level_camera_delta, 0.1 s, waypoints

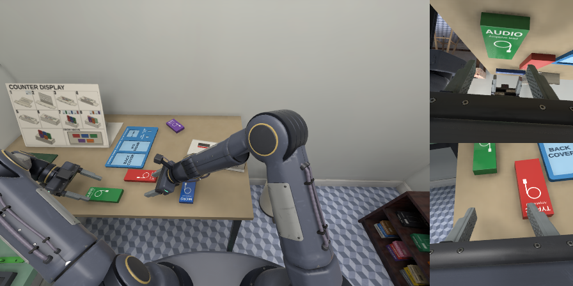R -243 610 346, -79 62 5, 7 1 100, 76. L -464 608 329, 79 61 -6, 7 0 100, 76. Base. Head 2 47. Camera 1466, 0 73 68, 100 0 0

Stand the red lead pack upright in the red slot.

R500500500501499500500 L500500500501501500500 B500500500 E503500
